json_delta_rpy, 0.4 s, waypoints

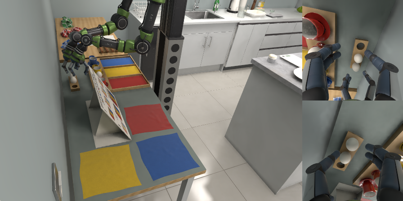R 607 -16 893, 0 0 -100, -79 -61 1, 61, tips 0 -40 145, 12 38 147, -12 39 146. L 551 126 938, 0 0 -100, 99 17 0, 58, tips 0 38 146, 12 -37 147, -12 -36 147. Base. Camera 505 1455 1685, -27 -76 -60, -96 28 8

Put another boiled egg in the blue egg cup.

{"right": {"position": {"x": 2.3, "y": 2.1, "z": -51.2}, "grip": 0.49, "thumb": {"thumb_x": 0.0, "thumb_y": 0.1, "thumb_z": 0.0}, "index": {"index_x": 0.0, "index_y": 0.4, "index_z": 0.0}, "middle": {"middle_x": 0.0, "middle_y": 0.1, "middle_z": 0.0}}, "left": {"position": {"x": 0.0, "y": 0.0, "z": -0.1}, "thumb": {"thumb_x": 0.0, "thumb_y": 0.4, "thumb_z": 0.0}, "index": {"index_x": 0.0, "index_y": 0.4, "index_z": 0.0}, "middle": {"middle_x": 0.0, "middle_y": 0.2, "middle_z": 0.1}}, "base": {"forward": 0.1, "left": 0.0, "turn_left": 0.0}}
